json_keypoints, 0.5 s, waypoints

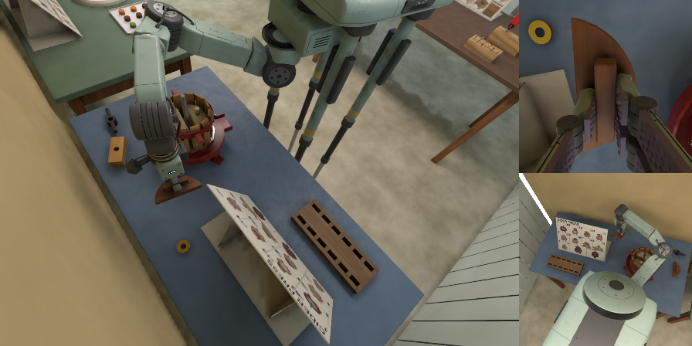R 671 225 198, 0 0 -100, -3 -100 0, 15. Base. Camera 695 585 840, -33 -39 -86, -87 48 12
{"arm": {"points": [671.1, 224.5, 318.3, 671.7, 242.6, 198.4, 670.8, 207.3, 198.2]}, "base": [0.0, 0.0, 0.000]}

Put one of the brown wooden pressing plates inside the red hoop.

{"arm": {"points": [605.0, 66.6, 410.6, 605.0, 76.3, 290.6, 604.8, 56.3, 290.6]}}
